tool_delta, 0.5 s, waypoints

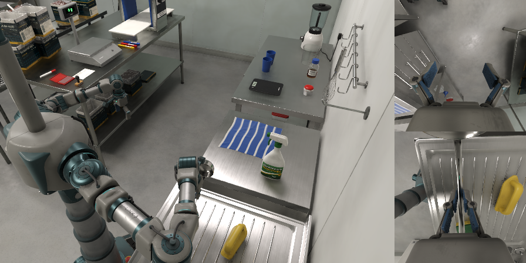R -12 913 690, 9 97 22, 93 0 -37, 12. L -433 986 1311, 0 100 0, -71 0 71, 96. Base. Camera 1079, 0 65 76, 100 0 0

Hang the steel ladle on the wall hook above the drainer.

R537528437509530574488 L500500500500500500500 B500500500
